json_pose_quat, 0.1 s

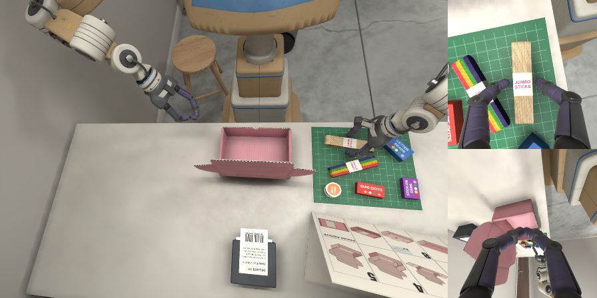R 342 -187 970, 19 52 -83, -94 35 1, 0, tips 0 -4 146, 0 7 147. L 363 298 822, -5 -34 -94, -99 16 0, 44, tips 0 30 146, 0 -31 147. Base. Camera 659 20 1573, -33 -16 -93, -8 99 -15
{"right": {"position": [0.342, -0.187, 0.970], "rotation": [0.238, -0.544, 0.787, 0.168], "gripper": 0.000, "thumb": [0.000, -0.004, 0.146], "index": [0.000, 0.007, 0.147]}, "left": {"position": [0.363, 0.298, 0.822], "rotation": [0.133, 0.637, -0.751, 0.114], "gripper": 0.044, "thumb": [0.000, 0.030, 0.146], "index": [0.000, -0.031, 0.147]}, "base": [0.000, 0.000, 0.000]}

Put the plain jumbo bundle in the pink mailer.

{"right": {"position": [0.342, -0.186, 0.970], "rotation": [0.238, -0.544, 0.787, 0.169], "thumb": [0.000, 0.007, 0.140], "index": [0.000, -0.012, 0.138]}, "left": {"gripper": 0.035, "thumb": [0.000, 0.025, 0.146], "index": [0.000, -0.026, 0.147]}}
